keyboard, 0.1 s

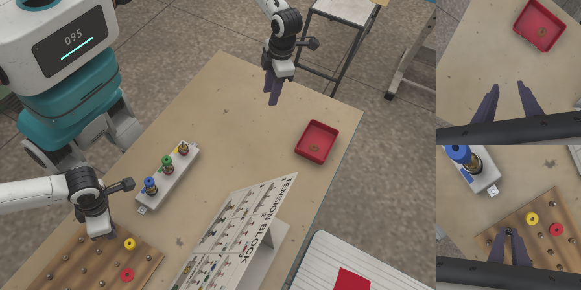R -251 887 325, 0 100 0, 31 0 -95, 13. L 187 786 724, 0 100 0, 21 0 -98, 44. Base. Camera 915, 3 83 56, 100 -3 0

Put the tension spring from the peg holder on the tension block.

R> r5 s1 x3
